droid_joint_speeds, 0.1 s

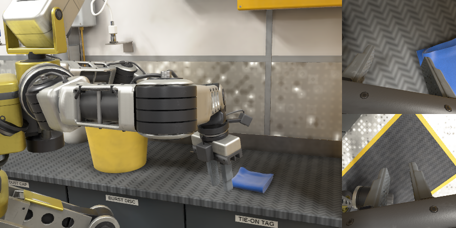R joints 106 68 -112 123 -96 73 -140, 393 -264 183, 17 5 -98, 26 -97 0, 31. L joints 84 20 -111 64 61 -51 70, 651 159 84, 53 10 -84, 15 -99 -2, 72. Torso joints 103. Camera -24 -999 561, 36 90 -24, 92 -38 -4

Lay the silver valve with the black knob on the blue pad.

[0.00, 0.00, 0.00, 0.00, 0.00, 0.00, 0.00, 0.72, -0.04, 0.12, 0.02, -0.02, -0.19, -0.25, 0.55, 0.34, 0.000]
